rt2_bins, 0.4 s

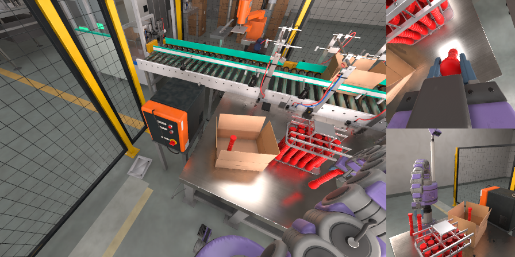R 694 -319 915, 33 -10 -94, -27 -96 0, 39. Base. Camera 42 175 1650, 56 31 -76, 49 -87 0

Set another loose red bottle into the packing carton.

0 128 138 174 128 128 128 174 128 128 128
